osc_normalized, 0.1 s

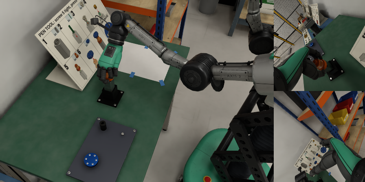R 507 -31 448, 61 74 -29, 70 -67 -24, 96, tips 15 -12 123, 21 106 124, 4 106 125, -13 107 122, -28 104 102. L 587 321 139, 0 0 -100, 22 -98 0, 36, tips 15 -18 124, 24 -69 126, 6 -68 126, -10 -41 66, -21 -39 60. Base. Camera 108 764 841, 38 -50 -78, -79 -61 0

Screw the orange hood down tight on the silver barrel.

[0.000, 0.000, 0.000, 0.000, 0.000, 0.000, -1.00, 0.000, 0.000, 0.000, 0.000, 0.000, 0.000, 0.000, 0.000, 0.000, 0.000, 0.000, 0.000, 0.000, 0.000, 0.000, 0.000, 0.000, 0.000, 0.000, 0.000, 0.000, 0.14, -0.001, 0.006, 0.001, 0.000, 0.000, 0.000, 0.000, -0.008, 0.003, 0.000, 0.000, 0.000, 0.000, 0.000, 0.000, 0.000, 0.000, 0.000]
